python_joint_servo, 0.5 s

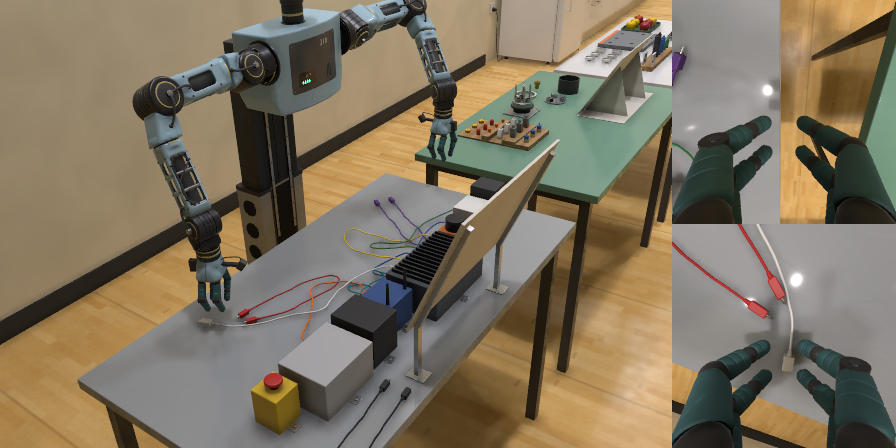R joints 24 97 -86 94 97 -28 53, 211 -555 71, 0 1 -100, 49 -87 -1, 27, tips 19 -22 131, 19 22 131, -19 22 131, -19 -22 131. L joints -31 98 -16 115 73 -44 -56, 298 417 122, 0 0 -100, -1 100 0, 25, tips 19 21 131, 19 -21 131, -19 -21 131, -19 21 131. Torso joints 864. Base. Camera 1325 -1434 1051, -55 68 -49, 79 61 -6
right.servo_j([0.417, 1.694, -1.503, 1.640, 1.697, -0.489, 0.928])
right.gripper.move(0.027)
right.move_thumb(0.019, -0.022, 0.131)
right.move_index(0.019, 0.022, 0.131)
right.move_middle(-0.019, 0.022, 0.131)
right.move_ring(-0.019, -0.022, 0.131)
left.servo_j([-0.541, 1.714, -0.285, 2.008, 1.281, -0.772, -0.984])
left.gripper.move(0.025)
left.move_thumb(0.019, 0.021, 0.131)
left.move_index(0.019, -0.021, 0.131)
left.move_middle(-0.019, -0.021, 0.131)
left.move_ring(-0.019, 0.021, 0.131)
torso.move(0.864)
base.move(0.000, 0.000, 0.000)

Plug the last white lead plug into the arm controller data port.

right.servo_j([0.410, 1.701, -1.520, 1.604, 1.769, -0.471, 0.927])
right.move_thumb(0.019, -0.022, 0.132)
right.move_middle(-0.019, 0.023, 0.132)
right.move_ring(-0.019, -0.021, 0.131)
left.servo_j([-0.541, 1.714, -0.285, 2.008, 1.280, -0.772, -0.982])
